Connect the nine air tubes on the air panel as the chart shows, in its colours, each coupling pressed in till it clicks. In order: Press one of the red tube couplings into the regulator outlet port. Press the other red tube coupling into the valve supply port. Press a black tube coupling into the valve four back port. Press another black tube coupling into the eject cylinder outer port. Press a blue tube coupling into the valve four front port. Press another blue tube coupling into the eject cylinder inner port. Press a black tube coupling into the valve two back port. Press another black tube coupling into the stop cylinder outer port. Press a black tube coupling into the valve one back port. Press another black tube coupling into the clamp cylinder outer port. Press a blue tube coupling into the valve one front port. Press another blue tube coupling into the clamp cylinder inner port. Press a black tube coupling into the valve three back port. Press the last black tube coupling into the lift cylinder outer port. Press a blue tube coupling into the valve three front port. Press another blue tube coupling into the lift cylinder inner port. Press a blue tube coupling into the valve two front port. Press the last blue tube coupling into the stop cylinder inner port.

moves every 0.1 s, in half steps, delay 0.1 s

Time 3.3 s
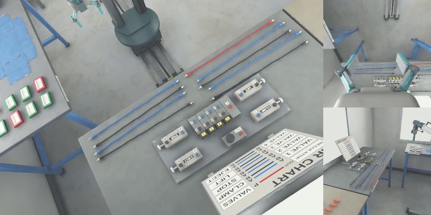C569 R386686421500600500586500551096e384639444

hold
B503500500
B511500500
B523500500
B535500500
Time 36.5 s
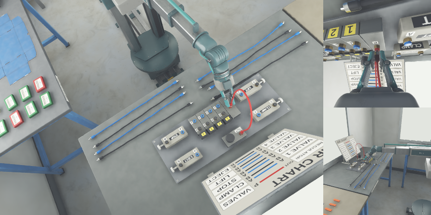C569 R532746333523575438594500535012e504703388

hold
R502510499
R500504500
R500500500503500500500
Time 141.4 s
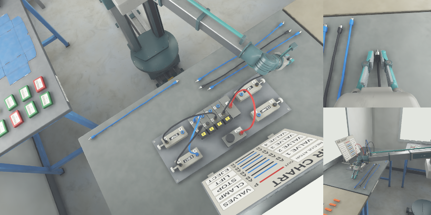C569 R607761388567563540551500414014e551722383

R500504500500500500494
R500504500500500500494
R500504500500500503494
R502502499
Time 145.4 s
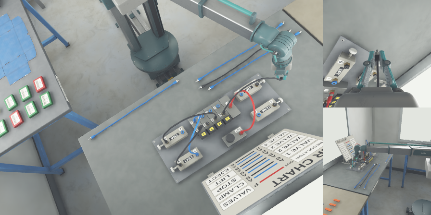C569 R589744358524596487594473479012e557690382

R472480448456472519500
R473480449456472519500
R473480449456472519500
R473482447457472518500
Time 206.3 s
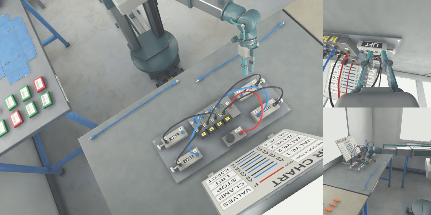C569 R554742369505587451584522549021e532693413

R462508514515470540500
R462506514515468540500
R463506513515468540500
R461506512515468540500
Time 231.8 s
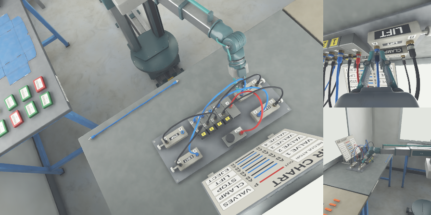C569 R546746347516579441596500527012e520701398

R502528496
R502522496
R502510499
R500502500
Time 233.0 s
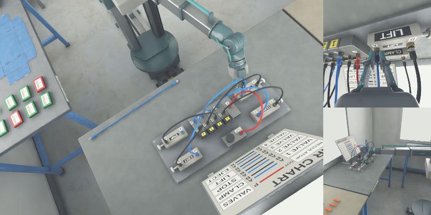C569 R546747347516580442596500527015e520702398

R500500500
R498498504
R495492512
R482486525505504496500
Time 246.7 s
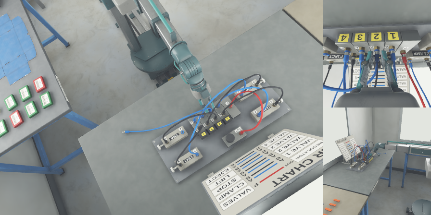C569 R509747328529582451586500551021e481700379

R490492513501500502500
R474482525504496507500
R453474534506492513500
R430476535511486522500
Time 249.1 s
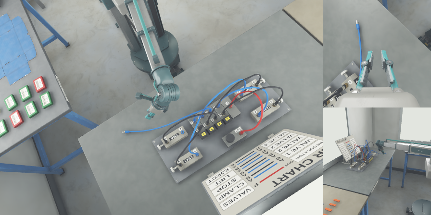C569 R437749325444582491514520597021e462701355

R423496431528482542500
R429504432528484539500
R434514435525484536500
R447520450518488527500
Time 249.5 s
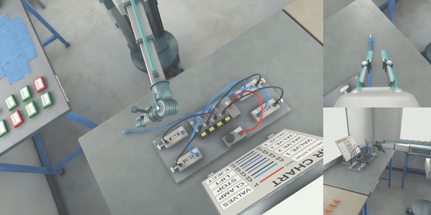C569 R425749315428569496501507600021e460707343

R460524468510492518500
R476522484505496509500
hold
hold
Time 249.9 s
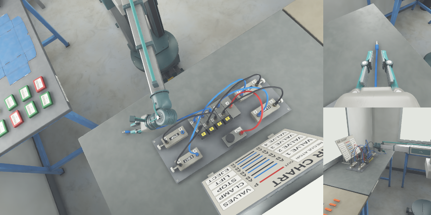C569 R419752310422562497497500600021e458714335

hold
hold
R493502501
R484504500
R467510499500502500500
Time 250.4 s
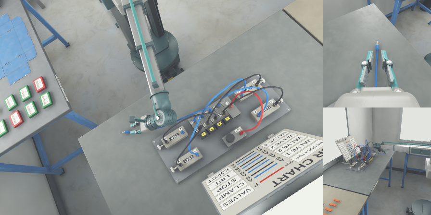C569 R419752309421562497496500600021e458715335

R453518498
R443526498501504502500
R443532498
R455534499
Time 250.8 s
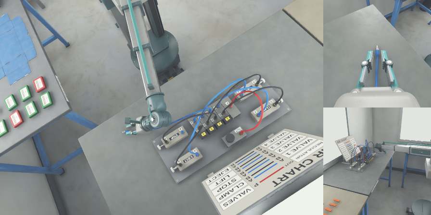C569 R412755309421562498498500600021e452717335

R469534500
R482528500
R490524501
hold
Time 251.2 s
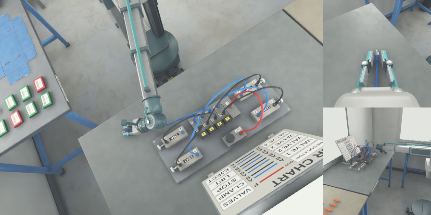C569 R407760309421561499498499600021e447722334

hold
hold
R500504500500500500479
hold
hold
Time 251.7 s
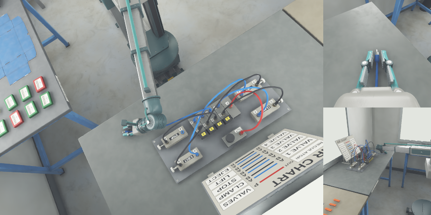C569 R407761309421561499498500600021e447723334

hold
hold
hold
R500502500
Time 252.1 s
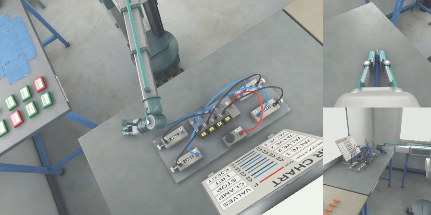C569 R407761309421561498498500600012e447723334

R500492500
R503480500499502496500
R514462501495506488500
R527448501492508481500
R543448501485512470500
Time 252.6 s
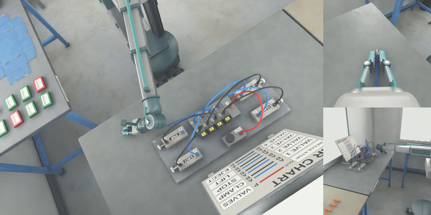C569 R407759309422562499499500600012e447721334

R554456502482516463500
R562468502481518459500
R565476503479520457500
R565482503479520457500
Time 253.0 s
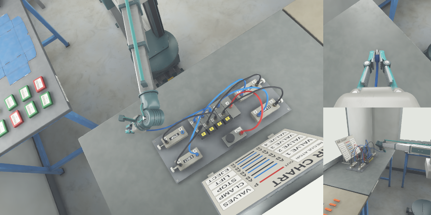C569 R414752309434575499507508599012e447708335

R561484501481518459500
R543490501487512469500
hold
R510498499
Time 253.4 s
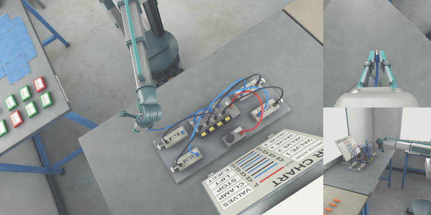C569 R424749310451587496519515597012e447700336

hold
hold
hold
R518496500495506488500
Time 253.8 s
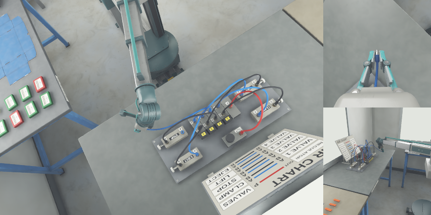C569 R425749309454589496521516597012e446699336

R537492500488512476500
R555486500483518465500
R565484503481520459500
R571482500481520456500
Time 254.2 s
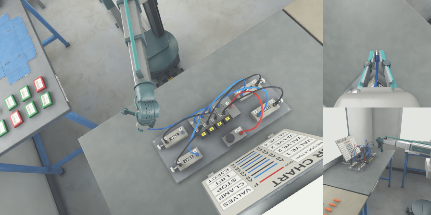C569 R430748310464593493528518594012e446696338

R574480500480520454500
R574480500481522453500
R574480500480522451500
R574478500478522453500
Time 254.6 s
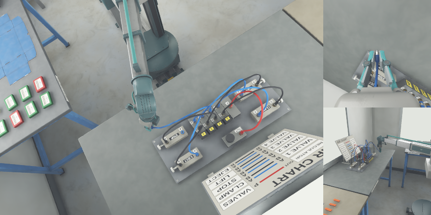C569 R441745310486598486543519588012e445691342

R574478500478522453500
R572478502480520454500
R571478500480520454500
R568478500480520454500
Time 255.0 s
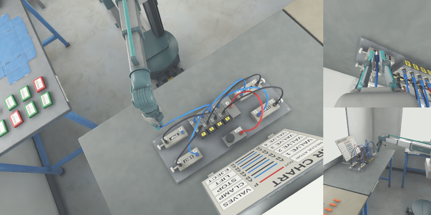C569 R453742310508597476557516580012e444688348

R568478500478522453500
R568482497478522453500
R570488493480520454500
R571502485482518460500
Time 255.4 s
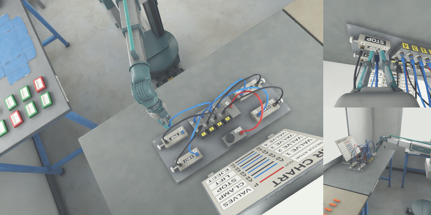C569 R463739310527589463569508572012e443689354

R567514477486514465500
R553524476489510475500
R537526479
R521518485
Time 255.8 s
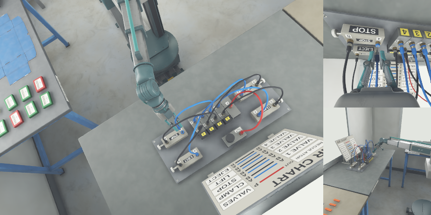C569 R473741307539580455575501566012e445695357

R509510492499502498500
R503504497
hold
hold
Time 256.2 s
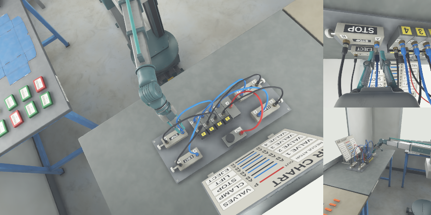C569 R475742305540579453576500565012e447698356

R502506499504500502500
R502512499505500503500
R502516496
R502520499
R502522499501500502500
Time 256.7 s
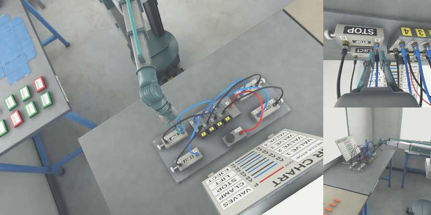C569 R475744305539580455576500565012e448698355

R502524499
R502526499
R503530497
R503528497
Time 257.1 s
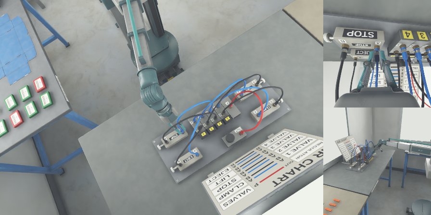C569 R475746305539580455576500565012e448700355

hold
R502510499
R500502500
R500498500
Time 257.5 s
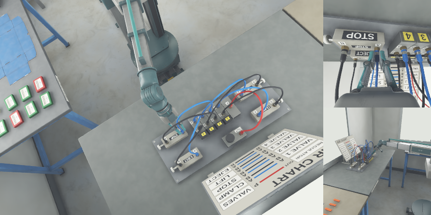C569 R475747305539580454576500565012e448702355

R501496502
hold
hold
R501496502500500500515
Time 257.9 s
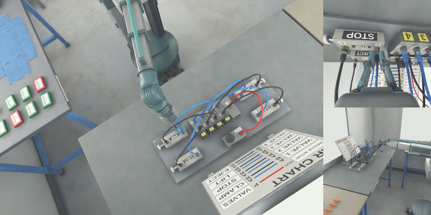C569 R475747305538581455576500565012e448701355

R498496501500500500509
hold
hold
hold
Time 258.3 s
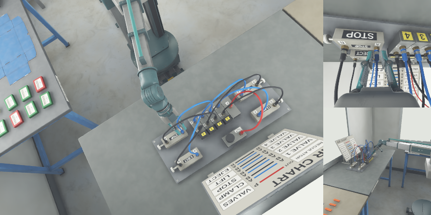C569 R475747305538581455576500565021e448701355

R497496505
R492490512
R481478524
R471464537
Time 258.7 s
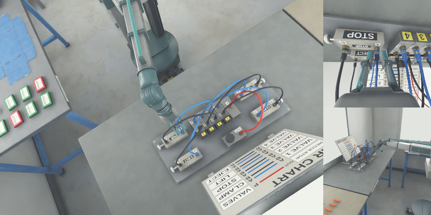C569 R475746306538581455576500565021e447700356

R461444554
R455430567500500500540
R451416575500500500540
R452412583500500500540
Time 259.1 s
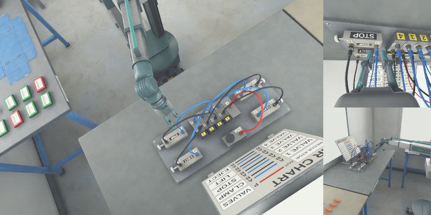C569 R470739313538581455576500565021e443694363

R453414587500500500540
R454424591500500500540
R456438587500500500540
R461454578500500500540
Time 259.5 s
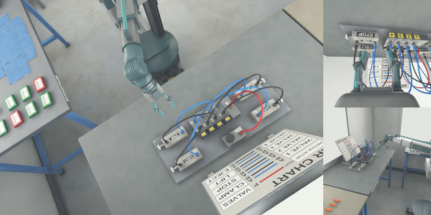C569 R462726326538581455576500565056e436683376

R471470559
R481482540
R490490522
hold
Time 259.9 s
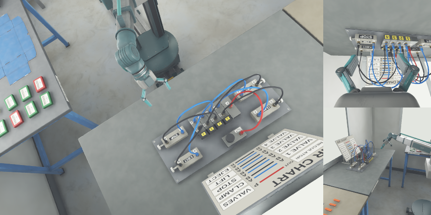C569 R457720336538581455576500565096e431678386

R498500504
hold
hold
hold
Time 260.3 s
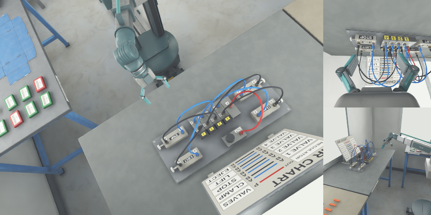C569 R456719337538581455576500565096e431677387

hold
hold
hold
hold
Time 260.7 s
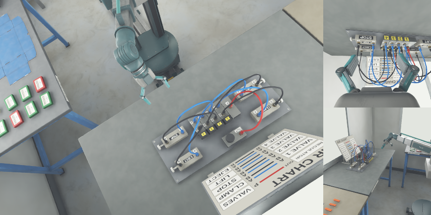C569 R456719337538581455576500565096e431677387

hold
hold
hold
hold
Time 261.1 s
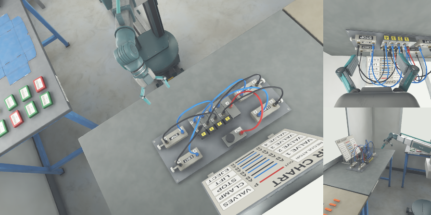C569 R456719337538581455576500565096e431677387

done
